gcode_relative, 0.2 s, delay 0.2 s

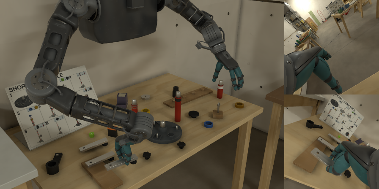R 301 -229 79, 0 0 -100, -100 6 0, 22, tips 17 28 124, 21 66 125, 3 64 125, -12 63 121. L 376 263 281, 0 0 -100, -100 0 0, 96, tips 15 12 123, 21 -106 124, 4 -106 125, -13 -107 122. Base. Camera 1102 -769 805, -71 56 -42, 63 78 -2

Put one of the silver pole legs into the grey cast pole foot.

T1 G91 G1 X-6.1 Y46.0 Z5.0 A0.0 B-0.1 C-4.1 S7.0
T1 M100 (thumb) -1.8 0.4 -0.2
